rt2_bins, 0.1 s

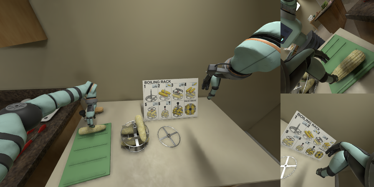R 398 -300 1232, 0 0 -100, 94 -34 0, 52, tips 13 7 104, 18 72 105, 3 71 105. L 499 244 965, 0 0 -100, 99 14 0, 52, tips 13 -7 104, 20 -72 105, 6 -71 105. Base. Camera 118 -8 1447, 80 -7 -60, -8 -100 1

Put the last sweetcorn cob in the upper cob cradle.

0 128 128 128 128 128 128 89 128 128 128 128 128 128 128 128 128 129 129 118 128 128 128 87 128 129 128 128 128 128 128 127 128 128 128 128
